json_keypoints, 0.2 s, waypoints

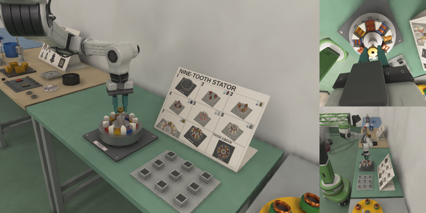R 591 -89 143, 0 0 -100, 87 -49 0, 28. Base. Camera -1 -755 616, 70 55 -46, 64 -77 5
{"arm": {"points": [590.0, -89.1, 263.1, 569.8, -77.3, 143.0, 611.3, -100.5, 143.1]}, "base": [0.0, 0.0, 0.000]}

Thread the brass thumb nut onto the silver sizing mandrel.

{"arm": {"points": [590.2, -89.0, 260.7, 581.9, -83.9, 140.7, 599.6, -93.7, 140.8]}}
